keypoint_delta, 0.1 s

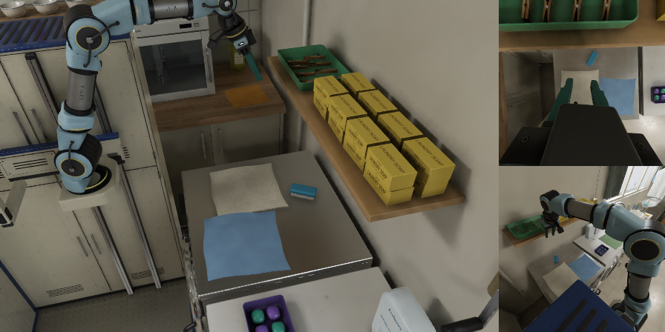R 8 539 1094, 39 92 4, 9 1 -100, 32. Camera 1023, -2 64 77, 100 4 0

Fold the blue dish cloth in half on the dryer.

R514535463488504504489505495
